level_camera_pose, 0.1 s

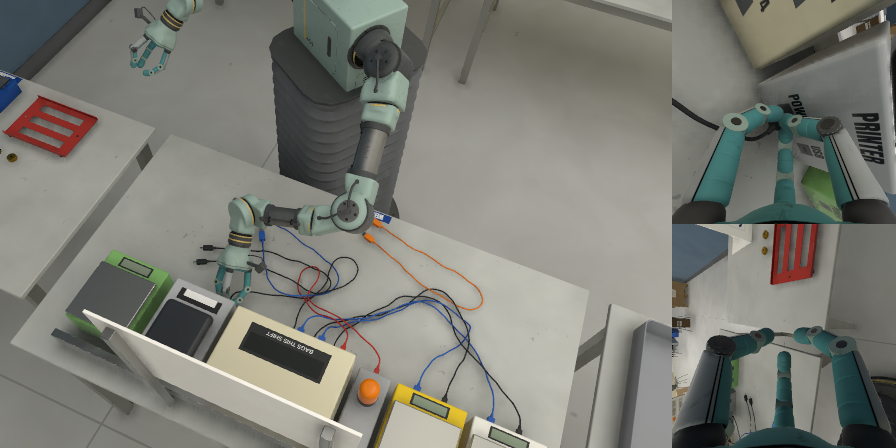R -515 1146 1220, -62 67 -41, 56 74 37, 27, tips 0 -21 146, 19 11 147, -18 11 147. L -220 1318 561, -19 58 -79, -14 -81 -57, 1, tips 0 2 141, 12 -3 145, -11 -4 145. Base. Camera 1369, 4 85 52, 100 -5 0
R371786555438567459556574537027t500500500i500500500m500500500 L445830390481558421486419443001t500500500i500500500m500500500 B500500500

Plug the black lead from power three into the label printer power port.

R371787555438567459556574537027 L445830388481558421487419443013t500492495i470507480m528513479
